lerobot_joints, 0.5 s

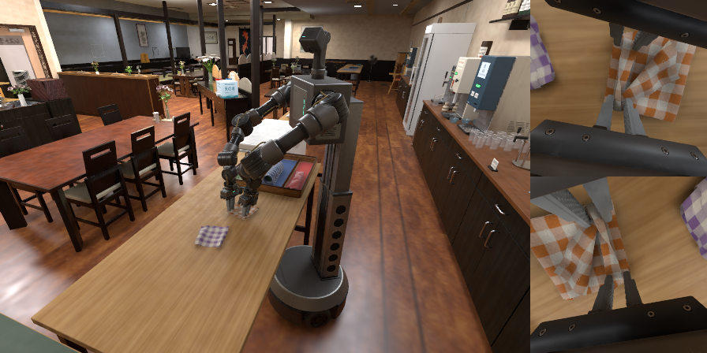R joints 64 -8 -113 52 -55 -10 18, 498 22 26, 5 7 -100, 71 70 8, 18. L joints 62 14 -115 92 -50 -37 115, 422 87 29, 19 -8 -98, -71 -70 -8, 19. Torso joints 921. Base. Camera 533 1261 841, -16 -88 -45, -98 18 0
{"right_j1.pos": 63.7, "right_j2.pos": -8.2, "right_j3.pos": -112.9, "right_j4.pos": 52.3, "right_j5.pos": -54.9, "right_j6.pos": -10.3, "right_j7.pos": 17.8, "right_grip.pos": 17, "left_j1.pos": 62.2, "left_j2.pos": 14.1, "left_j3.pos": -114.5, "left_j4.pos": 92.0, "left_j5.pos": -50.1, "left_j6.pos": -37.1, "left_j7.pos": 115.1, "left_grip.pos": 17, "t1.pos": 920.5, "forward.pos": 0.0, "left.pos": 0.0, "turn_left.pos": 0.0}

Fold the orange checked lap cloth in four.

{"right_j1.pos": 63.2, "right_j2.pos": -7.7, "right_j3.pos": -112.8, "right_j4.pos": 52.4, "right_j5.pos": -49.9, "right_j6.pos": -12.3, "right_j7.pos": 16.4, "right_grip.pos": 20, "left_j1.pos": 63.1, "left_j2.pos": 13.4, "left_j3.pos": -116.3, "left_j4.pos": 91.1, "left_j5.pos": -51.1, "left_j6.pos": -40.2, "left_j7.pos": 115.9, "left_grip.pos": 24, "t1.pos": 921.7, "forward.pos": 0.0, "left.pos": 0.0, "turn_left.pos": 0.0}
